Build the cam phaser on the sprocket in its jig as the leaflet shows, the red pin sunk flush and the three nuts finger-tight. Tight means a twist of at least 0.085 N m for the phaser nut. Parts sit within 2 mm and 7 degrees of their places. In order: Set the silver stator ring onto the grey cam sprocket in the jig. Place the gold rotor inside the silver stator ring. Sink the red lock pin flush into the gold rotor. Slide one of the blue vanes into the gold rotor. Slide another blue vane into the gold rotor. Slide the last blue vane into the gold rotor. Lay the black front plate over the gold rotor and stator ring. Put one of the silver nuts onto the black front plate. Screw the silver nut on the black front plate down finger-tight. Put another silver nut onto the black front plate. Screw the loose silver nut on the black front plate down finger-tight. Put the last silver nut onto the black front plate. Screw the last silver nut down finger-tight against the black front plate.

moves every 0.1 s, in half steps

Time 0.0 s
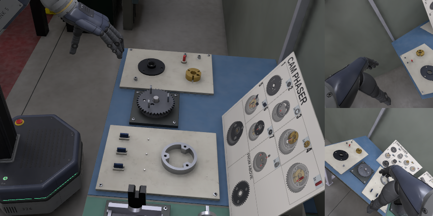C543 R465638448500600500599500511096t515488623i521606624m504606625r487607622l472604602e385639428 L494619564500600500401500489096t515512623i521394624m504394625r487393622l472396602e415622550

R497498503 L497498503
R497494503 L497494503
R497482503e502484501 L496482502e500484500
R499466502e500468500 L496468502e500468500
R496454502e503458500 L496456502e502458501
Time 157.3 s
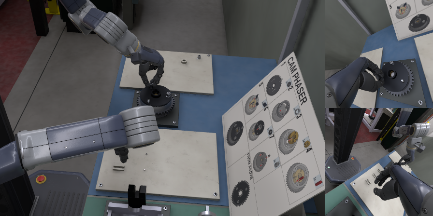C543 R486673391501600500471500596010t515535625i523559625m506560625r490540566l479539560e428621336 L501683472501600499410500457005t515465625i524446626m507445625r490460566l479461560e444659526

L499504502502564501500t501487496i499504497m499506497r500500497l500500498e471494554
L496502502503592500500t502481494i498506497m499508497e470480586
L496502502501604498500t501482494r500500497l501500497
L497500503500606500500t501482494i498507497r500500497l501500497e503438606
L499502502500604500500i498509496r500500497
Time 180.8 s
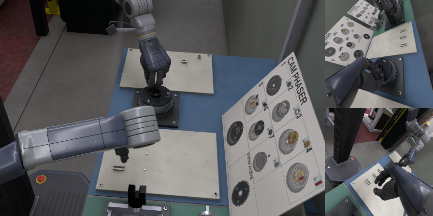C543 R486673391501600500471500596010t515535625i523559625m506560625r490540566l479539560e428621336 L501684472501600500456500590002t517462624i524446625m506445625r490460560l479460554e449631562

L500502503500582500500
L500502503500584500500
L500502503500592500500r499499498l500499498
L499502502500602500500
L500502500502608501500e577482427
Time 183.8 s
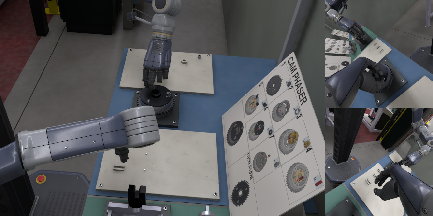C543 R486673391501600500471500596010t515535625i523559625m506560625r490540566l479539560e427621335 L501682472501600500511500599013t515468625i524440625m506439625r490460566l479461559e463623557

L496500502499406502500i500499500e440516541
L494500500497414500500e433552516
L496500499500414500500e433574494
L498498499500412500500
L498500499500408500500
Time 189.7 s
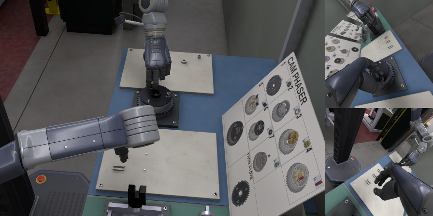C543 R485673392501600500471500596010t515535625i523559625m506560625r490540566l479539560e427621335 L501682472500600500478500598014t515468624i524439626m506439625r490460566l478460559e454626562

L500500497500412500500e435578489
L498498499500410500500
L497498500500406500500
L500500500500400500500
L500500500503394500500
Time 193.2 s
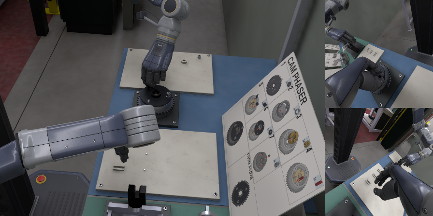C543 R486673392501600500471500596010t515535625i523559625m506560625r490540566l479539560e428621336 L502684473501600499545500589000t517462623i525442626m505453619r490460563l479461557e467623553

L495500493499502502500t496509502m502479508r500500504
Lt499504500i499498499m502479508
L494500498t500501500m501489504
L497494500t501504500i499496500m500489502
L499480502501498498500t500505500i500495500m500491500e507482504
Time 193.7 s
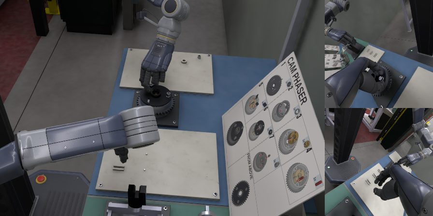C543 R486673391501600500471500596010t515535625i523559625m506560625r490540566l479539560e427621335 L501683472500600499546501589022t515469624i524436625m507429627r490460566l479461559e467623552

L503464505501492498500t500505500i500496500
L516462522500480500500m499502499
L528470543499464502500m499507499
L542486561500450500500
L550498570500440500500m500504499e456498541
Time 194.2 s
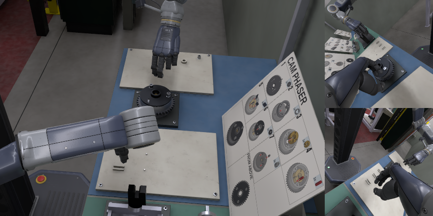C543 R486673391501600500471500596010t515535625i523559625m506560625r490540566l479539560e427621335 L509676483501600500515500599026t515473624i524433625m506432626r490460566l479461559e462620560

L550504573500434500500e454496540
L548504569500432500500e454500534
L547504565500432500500e459498528
L545504564500432500500e468490525
L544502562500432500500
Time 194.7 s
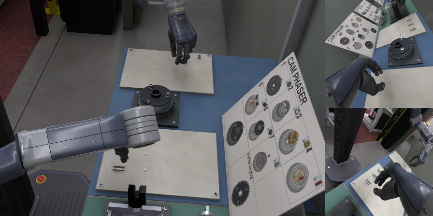C543 R486673391501600500471500596010t515535625i523559625m506560625r490540566l479539560e427621335 L523678502500600499451500587025t515473624i524433625m506433625r490460566l479461559e450619569

L544502562501432498500
L544504562501432498500
L547502562500432500500e496486507
L548502566500432500500e506486502
L550504568500434500500
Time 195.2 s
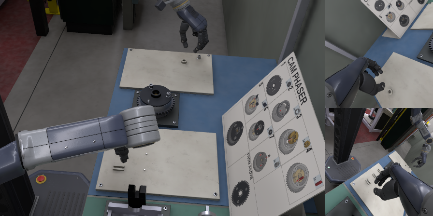C543 R486673392501600500471500596010t515535625i523559625m506560625r490540566l479539560e428621335 L536679520500600499408500539025t515473624i524433625m506433625r490460566l479461559e446615572

L548506566500440500500
L544510559501448498500
L531524543503458500500
L517536526502470501500e515518483
L506538511500484500500e509516487
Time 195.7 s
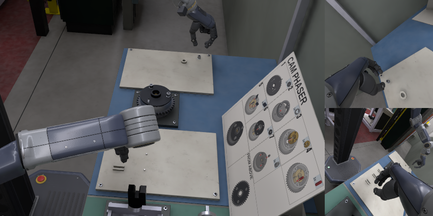C543 R486673392501600500471500596010t515535625i523559625m506560625r490540566l479539560e427621335 L545685533499600500400499500025t515473624i524433625m506433625r490460566l479461559e449619569

L500532503
L497518497
hold
L497498500
hold
hold
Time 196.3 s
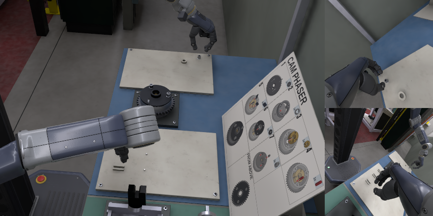C543 R486673392501600500471500596010t515535625i523559625m506560625r490540566l479539560e427621335 L545688533500600500400500499025t515473624i524433625m506433625r490460566l479461559e450621568

L498498499e492532488
Le483560477
Le483564471
Le484560467
Le488558463
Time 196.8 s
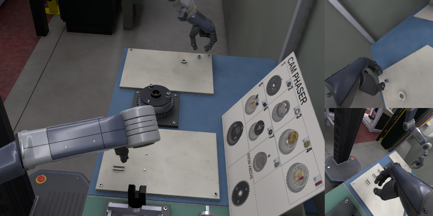C543 R486673392501600500471500596010t515535625i523559625m506560625r490540566l479539560e427621335 L545688532500600499400500499025t515473624i524433625m506433625r490460566l479461559e445634562

Le490554460
Le491550455
Le494546452
Le497542452
Le500536452
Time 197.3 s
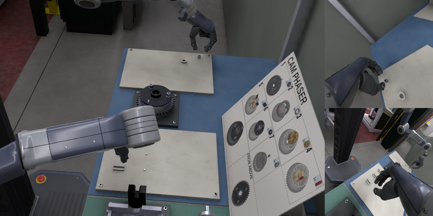C543 R486673391501600500471500596010t515535625i523559625m506560625r490540566l479539560e427621335 L545688532500600500400500499025t515473624i524433625m506433625r490460566l479461559e443648550

Le500528457
L497500500
hold
hold
L496514502500494500500
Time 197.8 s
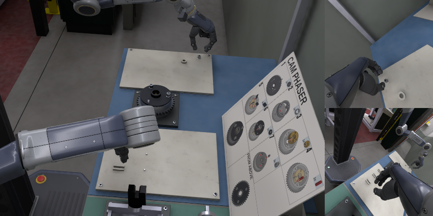C543 R486673391501600500471500596010t515535625i523559625m506560625r490540566l479539560e427621335 L545689533500600500400500499025t515473624i524433625m506433625r490460566l479461559e443652544

L494528500501490498500
L496532499501490498500
L497528500500490500500
L497522500500492500500
L497514500500494500500
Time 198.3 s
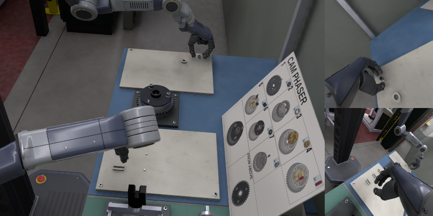C543 R486673391501600500471500596010t515535625i523559625m506560625r490540566l479539560e427621335 L544697532500600500401500490025t515473624i524433625m506433625r490460566l479461559e441654541

L499508502
hold
hold
L497498500t500496500i500503500m500504500
Li500504500m500505500
Lt500496500i500504500m500505500
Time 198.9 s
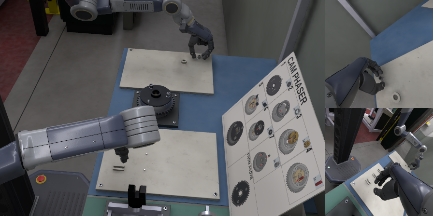C543 R486673391501600500471500596010t515535625i523559625m506560625r490540566l479539560e427621335 L544697532500600500401500489020t515471624i524436625m506436625r490460566l479461559e441655541

Lt500496500i500504500m500505500
Lt500496500i500504500m500505500
Lt500496500i500504500m500505500
Lt500496500i500505500m500505500
Lt500496500i500505500m500505500
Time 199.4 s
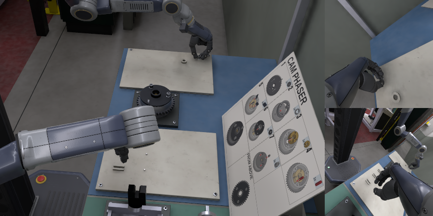C543 R486673391501600500471500596010t515535625i523559625m506560625r490540566l479539560e427621335 L544697532500600500401500489008t515465624i524442625m506443625r490460566l479461559e441655541

Lt500496500i500505500m500505500
Lt500499500i499501500m500501500
Lt500495498i499502499m500502498r500500499
Lt501492497m500503497r500500497l500500497
Lm500503498l501500497
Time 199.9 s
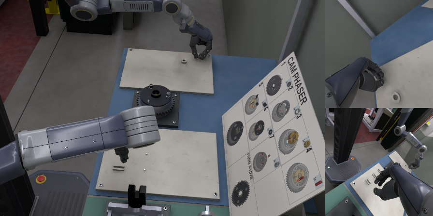C543 R486673391501600500471500596010t515535625i523559625m506560625r490540566l479539560e427621335 L544697532500600500401500489004t515463624i524444625m506445625r490460565l478461559e441655541

Li499504499m500505499r500500497
Li499505498r500500497l501499498
Lm499505498l500500498
Lr500500497l500500498
L497496500t500493498i499504499r500499497l500500498
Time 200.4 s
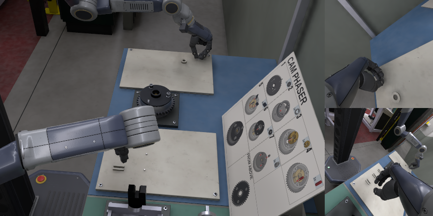C543 R486673391501600500471500596010t515535625i523559625m506560625r490540566l479539560e427621335 L544697532500600500401500489003t516463624i524445625m506446625r490460560l479460555e441655541

L497486500
L499472502
L497460500501498498500t499493498m500503499r500499499l500499499
L495452496
L489444485500496500500
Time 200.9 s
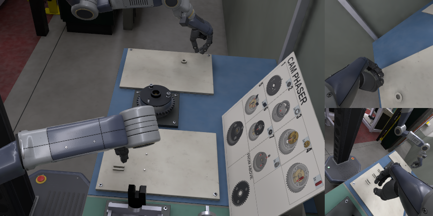C543 R486673391501600500471500596010t515535625i523559625m506560625r490540566l479539560e427621335 L544689532500600501401501488002t515462624i524444625m506446625r490458558l478459553e442654541

L481440473499492502500
L472444457500490500500
L464454441500490500500
L454474425500488500500e497512479
L445492414500484500500e491518471
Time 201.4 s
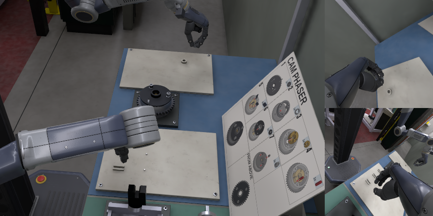C543 R486673391501600500471500596010t515535625i523559625m506560625r490540566l479539560e427621335 L536676518501600500402501478002t515462624i524444625m506446626r490458558l478459552e442656538

L442500409499484502500e492518464
L443502407499484502500e499516462
L443502407500484500500e505512464
L443502410500484500500
L446502416500484500500
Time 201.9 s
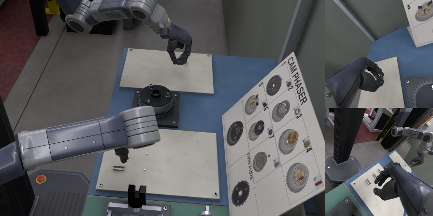C543 R486673391501600500471500596010t515535625i523559625m506560625r490540566l479539560e428621335 L521677492501600500407501463002t515462624i524444625m506446626r490458558l478459552e441660528

L448502420500484503500
L451500425500486503500
L456500432500488500500
L459502437500490500500e527492473
L462500443500492500500
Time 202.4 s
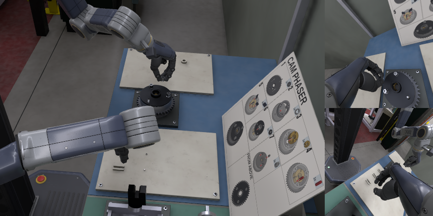C543 R486673391501600500471500596010t515535625i523559625m506560625r490540566l479539560e428621335 L508677471501600500413501451002t515462624i524444625m506446626r490458558l478459552e447660519

L467500450499494502500
L469500454499494502500
L473500458
L476502463500496500500
L481506473
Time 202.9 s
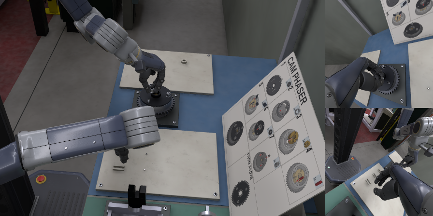C543 R486673391501600500471500596010t515535625i523559625m506560625r490540566l479539560e428621335 L501678458501600501416501446002t515462624i524444625m506446626r490458558l478459552e452658510

L485510481
L489514491
L496514499
L497508503
hold
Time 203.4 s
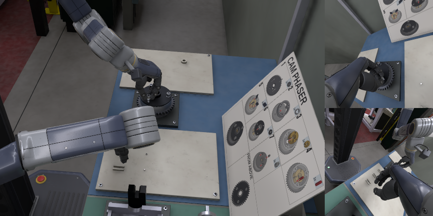C543 R486673391501600500471500596010t515535625i523559625m506560625r490540566l479539560e428621335 L499681455500600501416501446002t515462624i524444625m506446626r490458558l478459552e451659509

L499500502
hold
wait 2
Lt501493498
L499500504
hold
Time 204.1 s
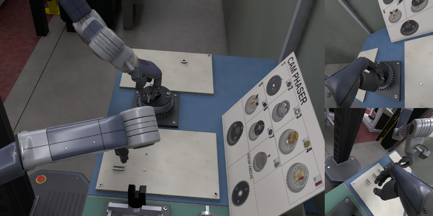C543 R486673391501600500471500596010t515535625i523559625m506560625r490540566l479539560e428621335 L499681455500600500416501446002t515462624i524444625m506446626r490458558l478459552e451659509

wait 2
L499498502
L500498503498500499500
L500500503
L497504503
L497508503
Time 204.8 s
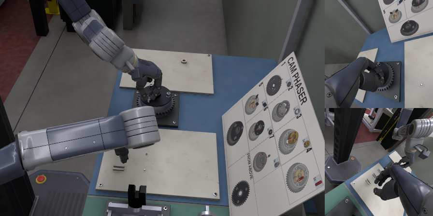C543 R486673391501600500471500596010t515535625i523559625m506560625r490540566l479539560e428621335 L499682455501600500416501446002t515462624i524444625m506446626r490458558l478459552e450659509

L497510503
L499508502
hold
hold
L500500503500546500500t500491497e480508538
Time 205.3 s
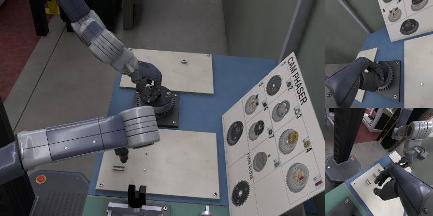C543 R486673391501600500471500596010t515535625i523559625m506560625r490540566l479539560e428621335 L499683455501600500416501446002t516463624i524444625m506447625r490458558l478459552e449659509

L499500504502592501500t500486495i498507497m500506497
L497500503500608500500t500483494i498508497m500506497r500499499l500500499e431520570
L497500503500610500500
L499498502500610500500r500499498l500499499e466496560
L500498500498610499500i498509497
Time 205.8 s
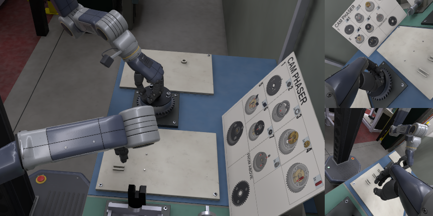C543 R486673391501600500471500596010t515535625i523559625m506560625r490540566l479539560e428621336 L499683456500600501408500540000t516461624i524444625m506448625r490457557l478459552e436662527

L499500502498610499500
L499500502500608500500
L499500502502608501500
L499500502500610500500
L499500502500610500500
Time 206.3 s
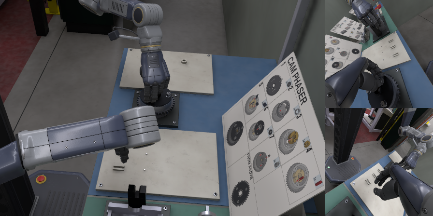C543 R486673391501600500471500596010t515535625i523559625m506560625r490540566l479539560e428621336 L500683456501600501489500599000t516461624i524444626m506448625r490457556l478458551e453648541

L497498500500608500500
L497498500500608500500
L497498500500610500500
L497498500502610501500e576440420
L497498500502610501500
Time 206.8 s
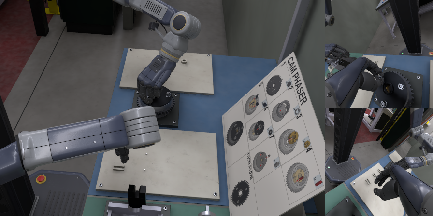C543 R486673391501600500471500596010t515535625i523559625m506560625r490540566l479539560e427621335 L500683455501600500580499560000t516461624i524444626m506448625r490457556l478458551e476632527

L496498502500610500500
L496498502498608499500e535452411
L495498503501608498500
L495496503501600498500t499489496i498507497m500504498e521450431
L496490505501562498500t500496498i499502499m500501499e517454462
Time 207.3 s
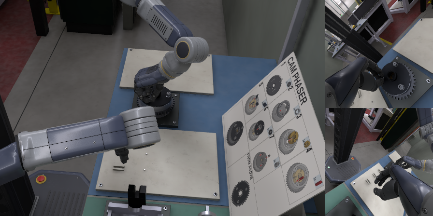C543 R486673391501600500471500596010t515535625i523559625m506560625r490540566l479539560e427621335 L500683455500600500593499463000t516462624i524445626m506448625r490457556l478458551e485619505

L498484506500522500500t500501500i500499500m500499500e511472488
L499486504t500501500i500498500m500498500e504486495
Lt500503500i500496500m500496500
L497500503t500505500i500495500m500495500
Lt500503500
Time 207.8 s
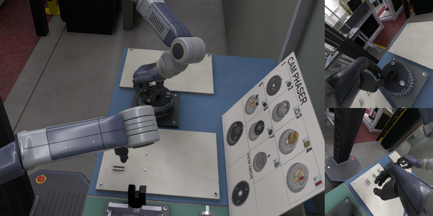C543 R486673391501600500471500596010t515535625i523559625m506560625r490540566l479539560e427621335 L500681455500600500589500454008t516465624i524441625m505444625r490457556l478458551e487615504

Lm500496500r500501502l500501502
L499500502500492500500t500501500m500497500r500501504l500501503
L497500503500454500500r500503505l501502505
L497500503498412499500m501498501r500502506l501501503
L499498504498394499500r500500504e485530580
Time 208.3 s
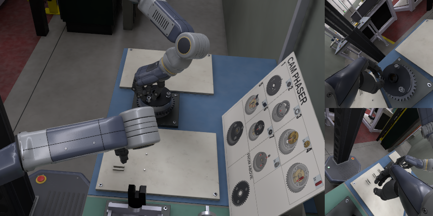C543 R486673391501600500471500596010t515535625i523559625m506560625r490540566l479539560e427621335 L500681455501600500599499487013t516467624i524439626m506440625r490460561l478460556e485619511

L498498506500392500500t499501500r500499504l501501503
L497500503497392500500r500500502e464540596
L497500503497390500500r500500502
L497498503498390499500r500501501l500500502e442542593
L496498502498392499500
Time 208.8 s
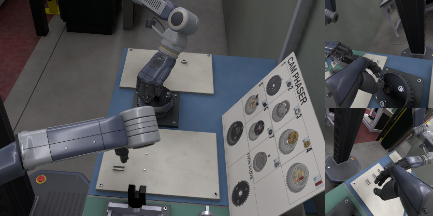C543 R486673391501600500471500596010t515535625i523559625m506560625r490540566l479539560e427621335 L500681456501600501560499580014t515468624i524439626m506439626r490460566l479461559e474629536

L496498502497394500500l500500501e434536570
L496500502499396502500
L496500502500400500500
L496500499498404499500
L496500499497404500500
